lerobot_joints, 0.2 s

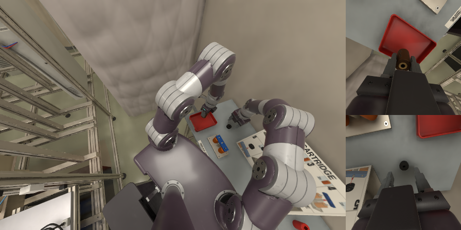R joints -22 50 22 70 0 39 -138, 502 -10 959, -1 0 -100, 35 94 -1, 58. L joints -4 24 35 101 0 20 -89, 406 167 989, 0 0 -100, -100 4 0, 37. Torso joints 833. Base. Camera -12 47 1689, 31 33 -89, 73 -69 0
{"right_j1.pos": -22.0, "right_j2.pos": 49.8, "right_j3.pos": 22.1, "right_j4.pos": 70.1, "right_j5.pos": 0.3, "right_j6.pos": 38.6, "right_j7.pos": -137.8, "right_grip.pos": 61, "left_j1.pos": -3.8, "left_j2.pos": 23.7, "left_j3.pos": 34.7, "left_j4.pos": 101.3, "left_j5.pos": 0.1, "left_j6.pos": 20.0, "left_j7.pos": -88.6, "left_grip.pos": 40, "t1.pos": 833.3, "forward.pos": 0.0, "left.pos": 0.0, "turn_left.pos": 0.0}

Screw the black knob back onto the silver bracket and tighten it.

{"right_j1.pos": -22.1, "right_j2.pos": 52.3, "right_j3.pos": 22.9, "right_j4.pos": 69.0, "right_j5.pos": -0.2, "right_j6.pos": 35.7, "right_j7.pos": -137.5, "right_grip.pos": 61, "left_j1.pos": -3.8, "left_j2.pos": 23.6, "left_j3.pos": 34.7, "left_j4.pos": 101.4, "left_j5.pos": 0.2, "left_j6.pos": 20.0, "left_j7.pos": -88.7, "left_grip.pos": 26, "t1.pos": 833.5, "forward.pos": 0.0, "left.pos": 0.0, "turn_left.pos": 0.0}
